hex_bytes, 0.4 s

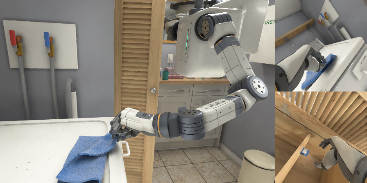R -143 86 1127, -98 12 -16, 16 1 -99, 59, tips 15 10 124, 24 84 126, 6 83 125, -10 40 66, -22 39 59. L -50 261 452, -59 78 23, 73 63 -28, 0, tips 15 -38 125, 25 -49 125, 6 -50 126, -10 -41 60, -21 -40 54. Camera 1256, 1 26 96, 100 -4 0

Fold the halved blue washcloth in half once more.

80080080080080080061F80080080080080080080080080080080080080080080083D6198944CF89591EFFF8017DA7FC7F580C80080180D8008017EF7F47FA7FF7EB
